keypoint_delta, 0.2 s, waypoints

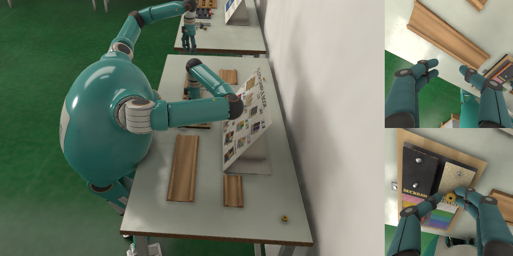R 14 904 1213, -1 100 0, 30 0 -95, 24, tips 0 -21 146, 12 20 147, -12 19 146. L -8 770 1578, 0 100 0, 44 0 -90, 40, tips 0 29 145, 12 -28 146, -12 -28 146. Base. Camera 1813, 1 64 77, 100 -1 0

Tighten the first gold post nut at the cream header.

R499501500504501490498500508t500505500i500495500m500496500 L500500500498500504502500496t500500500i500500500m500500500 B500500500
